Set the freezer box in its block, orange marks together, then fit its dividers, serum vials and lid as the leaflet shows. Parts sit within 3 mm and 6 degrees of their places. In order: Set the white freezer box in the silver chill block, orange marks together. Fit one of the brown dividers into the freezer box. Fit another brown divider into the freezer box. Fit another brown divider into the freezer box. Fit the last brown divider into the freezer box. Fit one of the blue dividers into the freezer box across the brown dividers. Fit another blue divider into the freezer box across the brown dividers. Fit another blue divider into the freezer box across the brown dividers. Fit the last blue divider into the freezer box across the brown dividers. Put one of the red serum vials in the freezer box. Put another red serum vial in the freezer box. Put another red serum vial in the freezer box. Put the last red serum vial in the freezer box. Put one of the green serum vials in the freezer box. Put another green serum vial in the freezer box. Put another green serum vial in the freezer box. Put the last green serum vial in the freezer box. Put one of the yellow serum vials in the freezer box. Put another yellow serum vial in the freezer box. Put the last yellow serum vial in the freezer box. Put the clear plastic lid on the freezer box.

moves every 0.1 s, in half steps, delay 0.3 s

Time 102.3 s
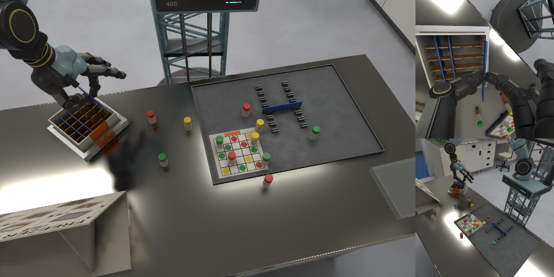C559 R416651370513596524562473574000t500488675i530595676m500509678r470598675e419509441

hold
hold
hold
hold
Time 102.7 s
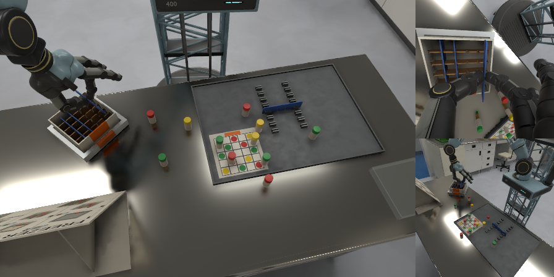C559 R413654370512596524560474576000t500488675i530595676m500509678r470598675e418511440

R500502498
R497506496
R497512494502498498500
R497514494
R499514496
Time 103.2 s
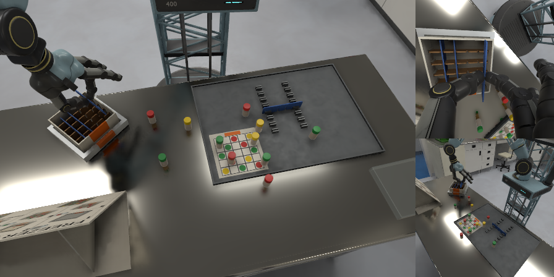C559 R414654370512596524560474576000t500488675i530595676m500509678r470598675e418511440

R504510497
R506506497
R505506495
R502506498
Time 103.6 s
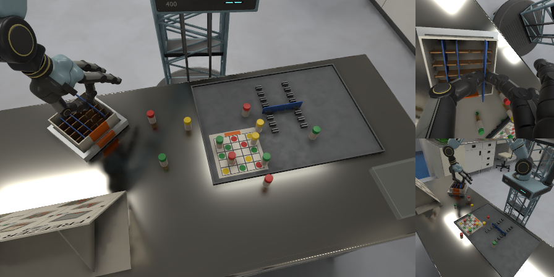C559 R413656369513596525559472576000t500488675i530595676m500509678r470598675e416513438

R500508500498500498500
R498510502495500497500
R496510503495500495500
R496510503495500495500
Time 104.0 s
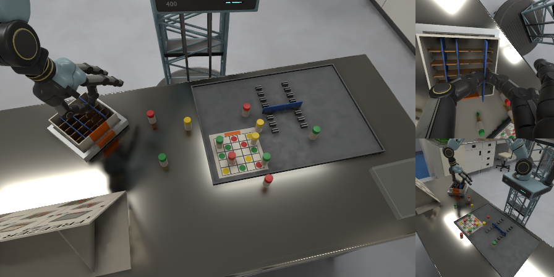C559 R414658368513596525559473576000t500488675i530595676m500509678r470598675e416514436

R498512502
R500512502500500498500
R500512500
R500512500
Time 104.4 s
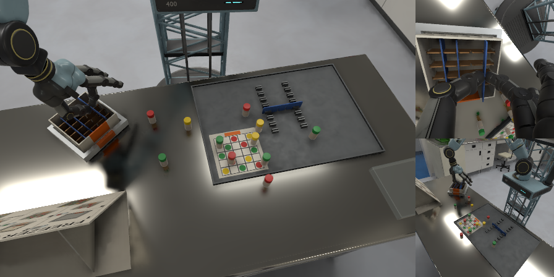C559 R413660368516596522558473577000t500488675i530595676m500509678r470598675e413515438

R500512500
R500512500
R498512500
R500510502
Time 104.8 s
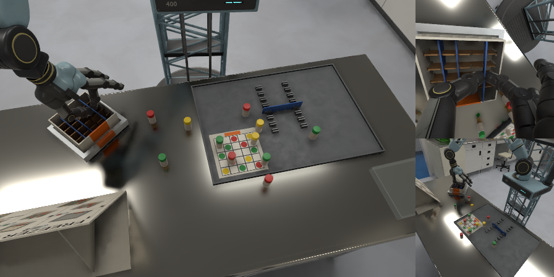C559 R413663369517596522558472577000t500488675i530595676m500509678r470598675e412517437

R500510500
R500508500
R500500500
R500500500
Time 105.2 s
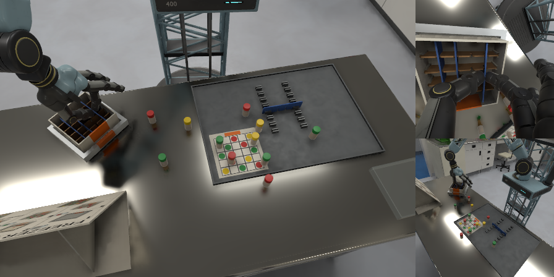C559 R413665369517596522558472577000t500488675i530595676m500509678r470598675e411518436

hold
hold
hold
hold
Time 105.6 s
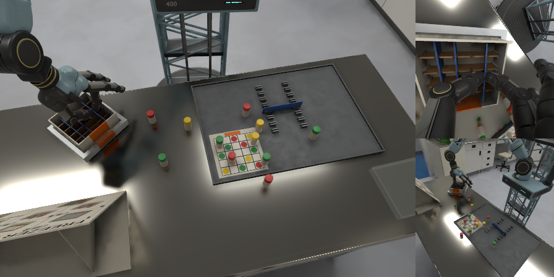C559 R413666369517596522558472577000t500488675i530595676m500509678r470598675e411518436

Rm500491496r500499500
R498500498t500502499m500496498
Rt500499500m500500501r500501500
Rm500501500r500501500
Rt500499500
Rt500499500m500500499
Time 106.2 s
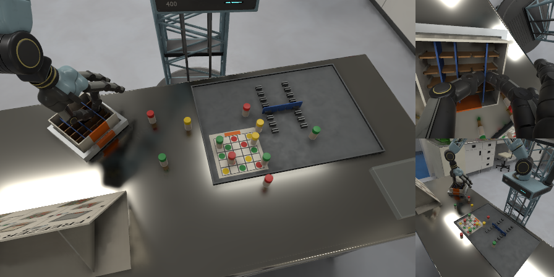C559 R413666369517596522558472577000t500488675i530595676m500510678r470597676e411518436

Rt500498500m500501499
Rt500495500m500503500
Rt500495500m500504500
Rt500495500
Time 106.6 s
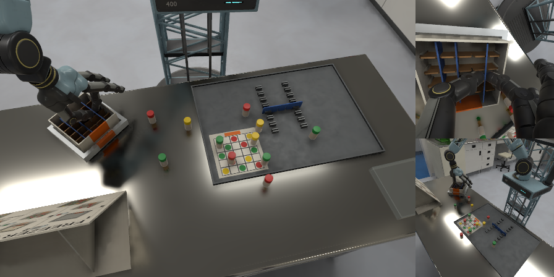C559 R413666369517596522558473577001t500487675i530595676m500511678r470598675e411518436

R500498500t500496500
R500478500m500503500
R504454499500502500500t500498501i500530481m500501500r500527481
R525430502498512500500t500502501m500499500
